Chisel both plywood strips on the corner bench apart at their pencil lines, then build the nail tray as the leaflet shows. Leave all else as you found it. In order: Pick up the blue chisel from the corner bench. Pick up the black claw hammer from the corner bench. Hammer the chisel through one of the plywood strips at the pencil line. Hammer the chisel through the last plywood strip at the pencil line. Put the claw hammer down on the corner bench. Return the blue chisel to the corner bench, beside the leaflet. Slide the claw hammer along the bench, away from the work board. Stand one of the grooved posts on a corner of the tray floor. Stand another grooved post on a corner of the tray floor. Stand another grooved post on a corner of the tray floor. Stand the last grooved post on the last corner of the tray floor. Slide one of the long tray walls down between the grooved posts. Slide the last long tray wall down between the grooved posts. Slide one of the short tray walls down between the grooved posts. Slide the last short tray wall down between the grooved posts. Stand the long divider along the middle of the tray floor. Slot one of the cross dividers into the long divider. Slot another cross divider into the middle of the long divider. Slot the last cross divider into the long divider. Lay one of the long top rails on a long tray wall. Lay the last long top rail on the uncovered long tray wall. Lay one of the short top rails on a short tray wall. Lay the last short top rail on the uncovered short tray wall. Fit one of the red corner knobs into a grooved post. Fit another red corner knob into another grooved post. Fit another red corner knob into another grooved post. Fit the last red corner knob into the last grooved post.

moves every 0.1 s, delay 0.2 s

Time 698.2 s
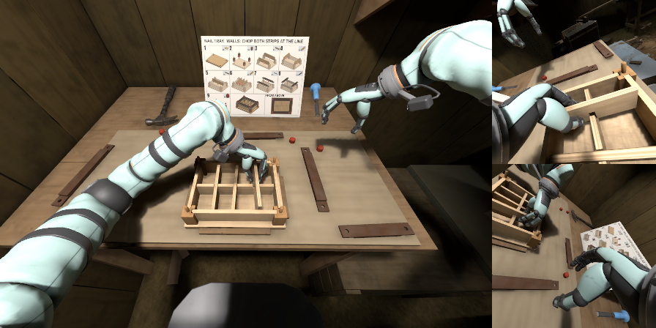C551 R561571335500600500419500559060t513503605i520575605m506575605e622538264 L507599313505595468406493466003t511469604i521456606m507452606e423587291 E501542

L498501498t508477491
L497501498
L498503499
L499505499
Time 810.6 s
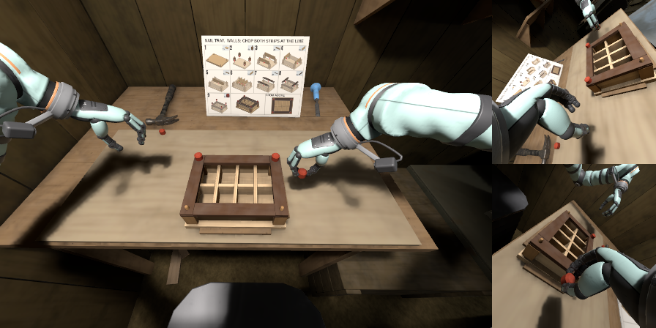C551 R532583303500600501401500515015t513525605i520553605m505552605e620535268 L432571320499600500417499444033t512484605i520438605m505438605e378574264 E501542

R475495465499492501500
R483502475499494501500
R491508485500496500500
R496509493
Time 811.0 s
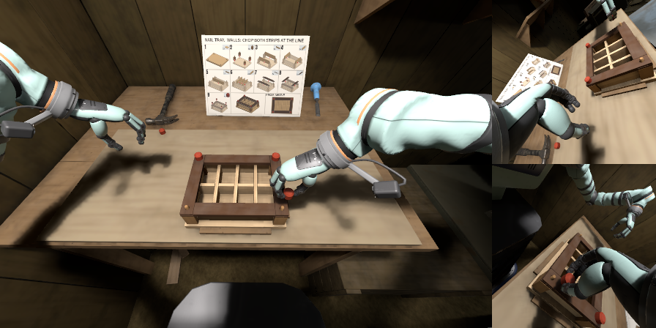C551 R521582288500600500400500503015t513525605i520553605m505552605e616533273 L432571320499600500417499444033t512484605i520438605m505438605e379573264 E501542

R499506498
hold
R501500498
hold
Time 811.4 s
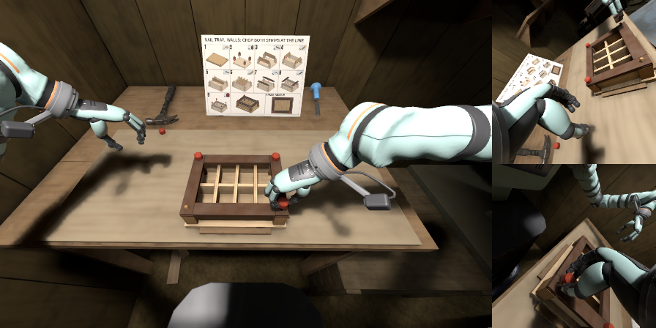C551 R520585287501600500400501502015t513525605i520553605m505552605e615535274 L432571320499600500417499444033t512484605i520438605m505438605e378573264 E501542

hold
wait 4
Rt499510497i499495499
hold
R501499500
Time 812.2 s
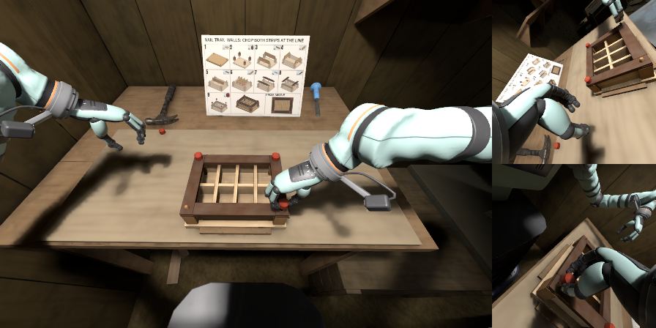C551 R521585287501600500400501502015t512525605i520553605m505552605e615535274 L432571320499600500417499444033t512484605i520438605m505438605e379573264 E501542

hold
hold
R500500499
R501502499500500501500
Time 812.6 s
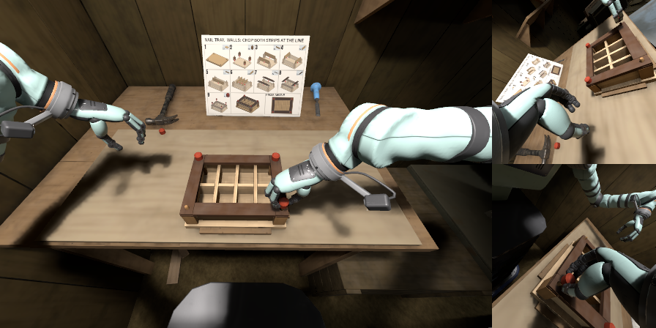C551 R521585288501600500400501502014t511525604i520553605m505552605e615535274 L432571320499600500417499444033t512484605i520438605m505438605e379573264 E501542

R501503499
R501502499
R501502499500499500500t502510497
R500502499
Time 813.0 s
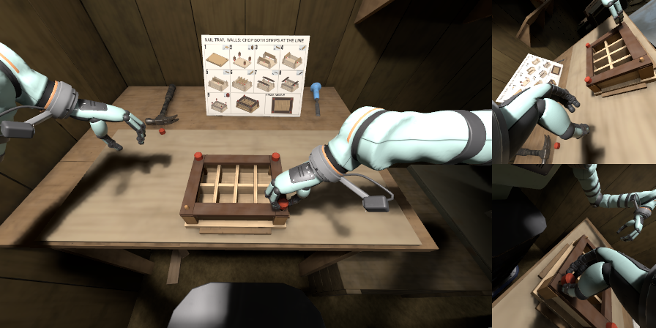C551 R521587288500600500400500502014t511525604i520553605m505552605e615536274 L432571320499600500417499444033t512484605i520438605m505438605e378573264 E501542

R500502499
hold
R501501498
R501502498
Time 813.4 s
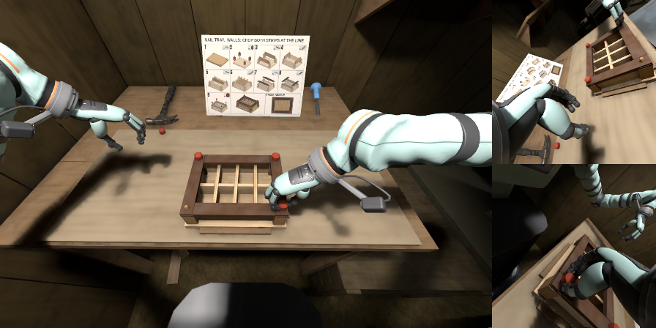C551 R521588288500600500400500502014t512525604i520553605m505552605e615537274 L432571320499600500417499444033t512484605i520438605m505438605e379573264 E501542

hold
hold
hold
R500502499t501514496i499492498m500493498
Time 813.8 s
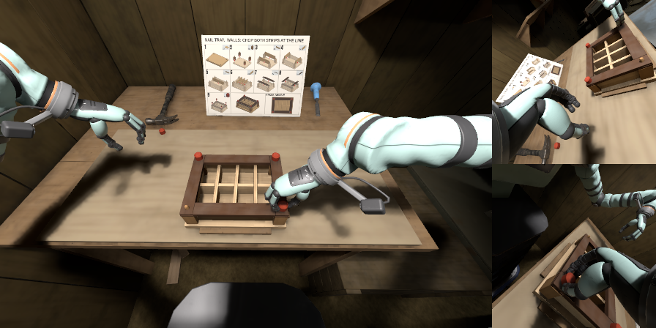C551 R521588288500600500400500502014t512526604i520553605m505552605e615537274 L432571320499600500417499444033t512484605i520438605m505438605e379573264 E501542

R500505498t502517495i499491497m500492497
R501504498t502517494
R501502499m500492496
R500502499
